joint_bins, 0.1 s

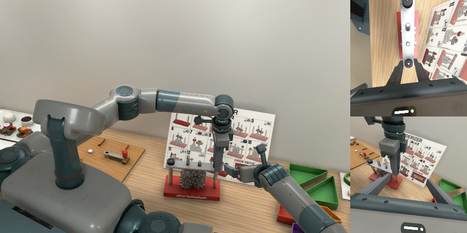R joints 94 77 -97 128 -111 32 -156, 608 -274 228, 65 53 -54, 63 -78 0, 128. L joints 94 -7 -93 61 -85 89 9, 652 -150 150, 0 0 -100, 85 52 0, 38. Torso joints 730. Base. Camera -460 -565 1169, 73 39 -57, 49 -87 2

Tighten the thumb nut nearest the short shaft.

128 128 128 128 128 128 128 255 129 126 127 125 129 128 169 76 128 128 128 128
